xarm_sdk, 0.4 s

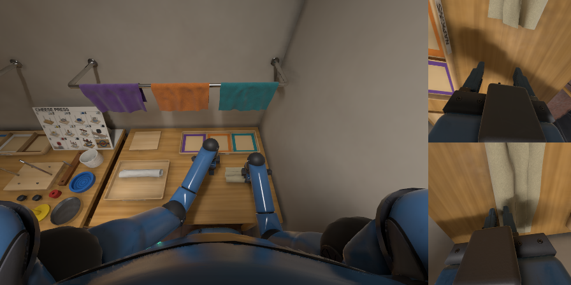R 423 -203 57, 1 0 -100, 100 -3 1, 18. L 487 2 85, 0 0 -100, -100 3 0, 66. Base. Camera 101 -2 858, 59 -2 -80, -3 -100 0
right.set_servo_cartesian([422.5, -203.2, 56.8, 179.7, -0.1, 88.5])
right.set_gripper_position(160)
left.set_servo_cartesian([487.4, 2.1, 85.3, -180.0, 0.0, -91.6])
left.set_gripper_position(594)
base.move(0.0, 0.0, 0.0)

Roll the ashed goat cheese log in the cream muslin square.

right.set_servo_cartesian([441.2, -203.1, 51.7, 180.0, -0.2, 88.6])
right.set_gripper_position(161)
left.set_servo_cartesian([488.8, 1.7, 84.5, -180.1, 0.0, -91.6])
base.move(0.1, 0.0, 0.0)
